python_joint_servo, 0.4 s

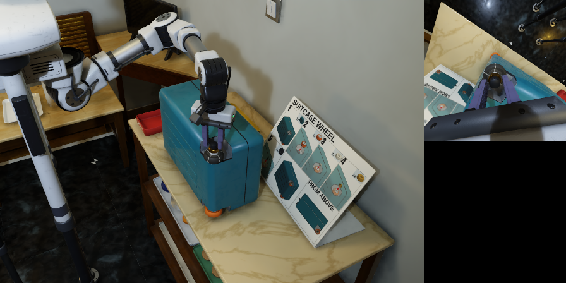R joints -10 107 81 108 71 93 35, 557 -333 302, 0 -1 -100, -71 71 0, 32. Torso joints 664. Base. Camera 153 -1120 1006, 36 70 -62, 89 -45 0
arm.servo_j([-0.182, 1.869, 1.412, 1.886, 1.240, 1.618, 0.617])
arm.gripper.move(0.032)
torso.move(0.664)
base.move(0.000, 0.000, 0.000)

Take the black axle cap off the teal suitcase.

arm.servo_j([-0.182, 1.867, 1.416, 1.889, 1.244, 1.614, 0.617])
